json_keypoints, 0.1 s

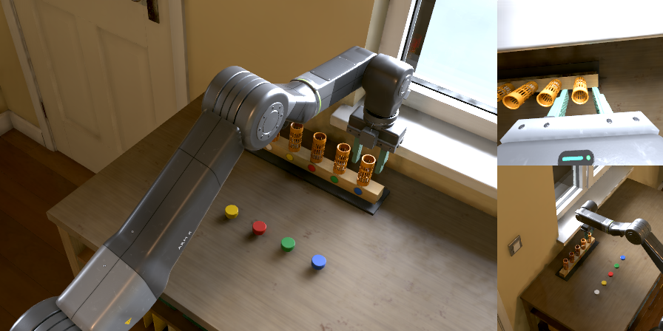R 782 -121 105, 0 0 -100, 1 -100 0, 45. Base. Camera -86 -402 940, 59 40 -70, 59 -81 3
{"arm": {"points": [782.5, -121.4, 224.9, 782.2, -88.6, 104.9, 782.7, -154.1, 104.9]}, "base": [0.0, 0.0, 0.000]}

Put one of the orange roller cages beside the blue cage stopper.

{"arm": {"points": [782.5, -121.5, 225.0, 782.4, -91.1, 105.0, 782.9, -151.6, 104.9]}}
